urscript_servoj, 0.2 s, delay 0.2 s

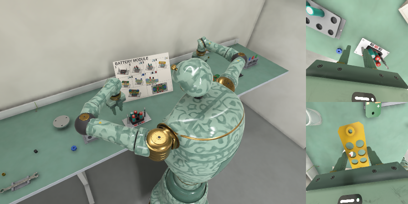R joints 121 84 -114 84 -123 109 -122, 419 -578 147, 0 0 -100, -100 4 0, 58. L joints 101 34 -95 98 125 -104 97, 497 147 128, 0 0 -100, 1 -100 0, 38. Torso joints 315. Base. Camera -180 536 966, 49 -51 -71, -71 -71 2
servoj([2.1172, 1.4622, -1.9875, 1.4746, -2.1384, 1.8983, -2.1325]) # right
rq_move(121) # right
servoj([1.7627, 0.5965, -1.6650, 1.7134, 2.1747, -1.8095, 1.6861]) # left
rq_move(167) # left
set_torso([0.315])
set_base([0.000, 0.000, 0.0000])

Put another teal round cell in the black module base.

servoj([2.1178, 1.4620, -1.9875, 1.4745, -2.1391, 1.8995, -2.1331]) # right
rq_move(145) # right
servoj([1.6431, 0.7358, -1.4955, 1.5429, 2.1522, -1.9494, 0.7481]) # left
